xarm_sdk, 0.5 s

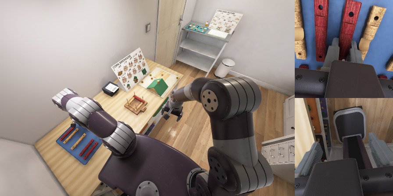R 348 34 251, 0 0 -100, 0 -100 0, 94. L 103 639 33, 0 0 -100, -6 -100 0, 21. Base. Head 26 55. Camera 6 37 889, 52 25 -82, 44 -90 0
right.set_servo_cartesian([348.3, 34.2, 250.7, 179.8, 0.1, 0.0])
right.set_gripper_position(850)
left.set_servo_cartesian([103.3, 639.5, 32.8, -179.7, -0.1, -3.5])
left.set_gripper_position(191)
base.move(0.0, 0.0, 0.0)
head.move(26.3, 54.7)

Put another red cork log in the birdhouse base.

right.set_servo_cartesian([348.2, 33.5, 250.7, 179.9, 0.0, 0.0])
left.set_servo_cartesian([175.3, 579.1, 83.5, -180.1, 0.1, -27.7])
left.set_gripper_position(165)
base.move(0.0, -0.1, 0.0)
